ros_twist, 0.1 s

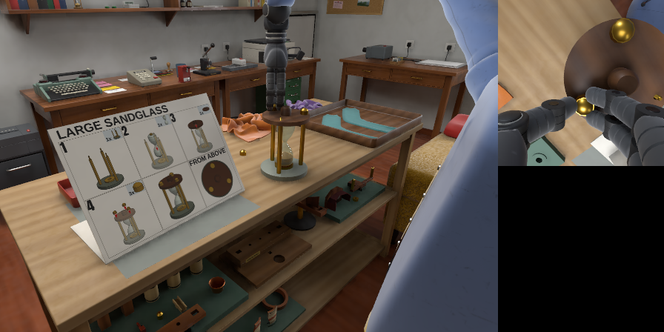R 687 -200 215, 0 0 -100, -70 71 0, 9, tips 0 -16 175, 15 15 177, -15 17 178. Base. Camera 25 578 493, 63 -64 -44, -71 -70 -1

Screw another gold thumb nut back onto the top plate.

twist: {linear: {x: -0.006, y: -0.001, z: -0.002}, angular: {x: -0.03, y: 0.01, z: -1.34}}
gripper: {position: 0.000}
thumb: {thumb_x: 0.000, thumb_y: 0.000, thumb_z: 0.000}
index: {index_x: 0.000, index_y: 0.000, index_z: 0.000}
middle: {middle_x: 0.000, middle_y: 0.000, middle_z: 0.000}
cmd_vel: {linear: {x: 0.000, y: 0.000}, angular: {z: 0.00}}
